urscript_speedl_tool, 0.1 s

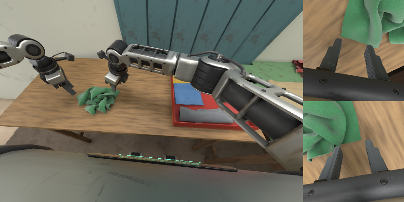R -178 394 341, -33 93 13, 35 0 94, 40. L -392 388 312, 0 100 0, 59 0 -81, 41. Base. Head 5 58. Camera 1270, 0 85 53, 100 0 0

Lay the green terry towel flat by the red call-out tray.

speedl(in_tool([0.003, -0.003, 0.003, 0.03, -0.02, 0.00]), a=5) # right
rq_move(171) # right
speedl(in_tool([0.000, 0.000, 0.000, 0.00, 0.00, 0.00]), a=5) # left
rq_move(160) # left
set_base([0.000, 0.000, 0.00])
set_head([0.00, 0.00])
